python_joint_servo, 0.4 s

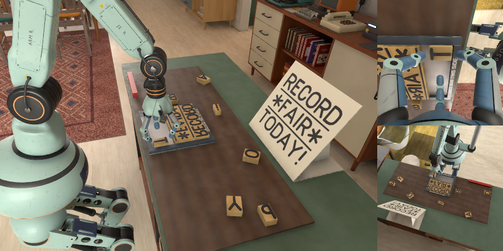R joints 11 2 132 3 35 -164, 306 -64 855, 0 -1 -100, -87 49 0, 67, tips 0 -41 146, 38 22 147, -35 20 146. Torso joints 165. Base. Camera 192 -799 1435, 23 77 -60, 96 -28 0
arm.servo_j([0.194, 0.031, 2.307, 0.054, 0.613, -2.861])
arm.gripper.move(0.067)
arm.move_thumb(0.000, -0.041, 0.146)
arm.move_index(0.038, 0.022, 0.147)
arm.move_middle(-0.035, 0.020, 0.146)
torso.move(0.165)
base.move(0.000, 0.000, 0.000)

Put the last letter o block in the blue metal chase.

arm.servo_j([0.249, 0.110, 2.061, 0.060, 0.789, -2.773])
arm.gripper.move(0.072)
arm.move_thumb(0.000, -0.044, 0.146)
arm.move_index(0.038, 0.023, 0.147)
arm.move_middle(-0.038, 0.022, 0.146)
